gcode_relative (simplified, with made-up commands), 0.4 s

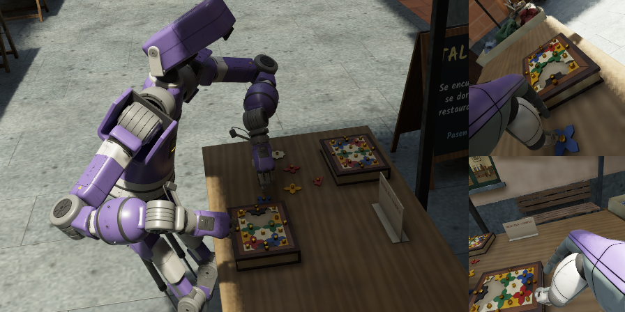R 335 -346 212, -5 71 -70, 100 6 0, 15, tips 15 26 124, 15 68 125, 6 44 74, -10 40 66. L 324 46 69, 0 -1 -100, -49 87 -1, 13, tips 15 -28 125, 15 -66 125, 7 -44 74, -10 -40 66. Base. Camera 798 -1457 1135, -30 80 -51, 95 30 -9

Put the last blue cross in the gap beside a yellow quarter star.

T1 G91 G1 X0.0 Y0.0 Z0.0 A0.0 B0.0 C0.0 S14.4
T2 G91 G1 X-0.4 Y6.4 Z-13.7 A0.4 B0.2 C1.6 S12.4
